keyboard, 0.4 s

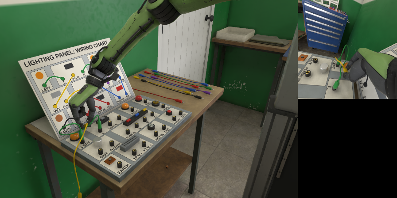R -216 453 663, 9 97 -22, -81 -6 -59, 0, tips 15 36 124, 17 59 125, 7 45 63, -11 43 56. Camera 1332, 0 47 88, 100 -1 0

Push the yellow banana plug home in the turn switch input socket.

> a6 r26 w3 k7 e1 l4 x1 ring 0 1 0
